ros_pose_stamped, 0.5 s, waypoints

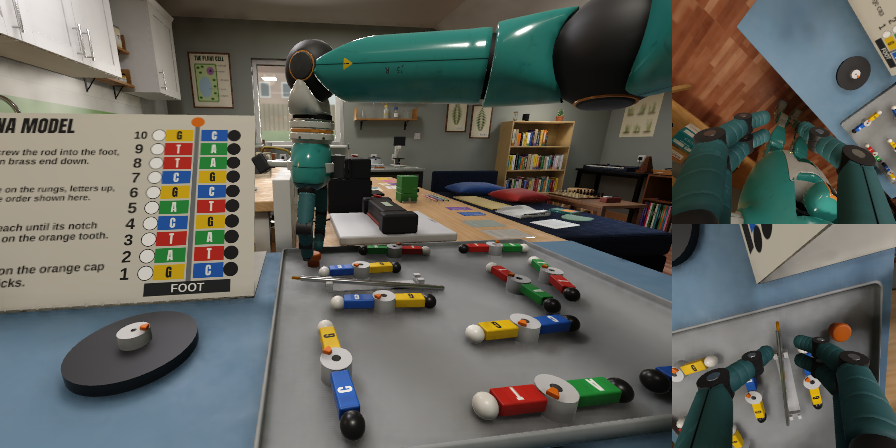R 589 -170 73, 3 4 -100, 89 -46 1, 22, tips 0 -20 145, 12 19 146, -12 19 146. L 364 248 346, -1 0 -100, 45 -89 0, 30, tips 0 24 146, 12 -23 147, -12 -23 147. Base. Head -24 15. Camera 191 -38 217, 88 -39 -26, -40 -91 0
right_pose: {position: {x: 0.5889, y: -0.1702, z: 0.0731}, orientation: {x: -0.853, y: -0.521, z: -0.022, w: 0.010}}
right_gripper: {position: 0.0216}
right_thumb: {thumb_x: 0.0000, thumb_y: -0.0199, thumb_z: 0.1454}
right_index: {index_x: 0.0115, index_y: 0.0186, index_z: 0.1462}
right_middle: {middle_x: -0.0115, middle_y: 0.0190, middle_z: 0.1464}
left_pose: {position: {x: 0.3637, y: 0.2483, z: 0.3458}, orientation: {x: -0.973, y: -0.231, z: 0.003, w: 0.001}}
left_gripper: {position: 0.0299}
left_thumb: {thumb_x: 0.0000, thumb_y: 0.0240, thumb_z: 0.1457}
left_index: {index_x: 0.0115, index_y: -0.0230, index_z: 0.1466}
left_middle: {middle_x: -0.0115, middle_y: -0.0230, middle_z: 0.1466}
base: {forward: 0.0000, left: 0.0000, turn_left: 0.000}
head: {pan: -0.416, tilt: 0.262}

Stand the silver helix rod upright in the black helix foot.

right_pose: {position: {x: 0.5891, y: -0.1702, z: 0.0243}, orientation: {x: -0.853, y: -0.521, z: -0.022, w: 0.010}}
right_gripper: {position: 0.0213}
right_thumb: {thumb_x: 0.0000, thumb_y: -0.0202, thumb_z: 0.1453}
right_index: {index_x: 0.0115, index_y: 0.0178, index_z: 0.1462}
right_middle: {middle_x: -0.0115, middle_y: 0.0188, middle_z: 0.1467}
left_pose: {position: {x: 0.3637, y: 0.2483, z: 0.3459}, orientation: {x: -0.973, y: -0.231, z: 0.003, w: 0.001}}
left_gripper: {position: 0.0305}
left_thumb: {thumb_x: 0.0000, thumb_y: 0.0240, thumb_z: 0.1458}
left_index: {index_x: 0.0115, index_y: -0.0226, index_z: 0.1461}
left_middle: {middle_x: -0.0115, middle_y: -0.0226, middle_z: 0.1461}
base: {forward: -0.0001, left: -0.0001, turn_left: 0.000}
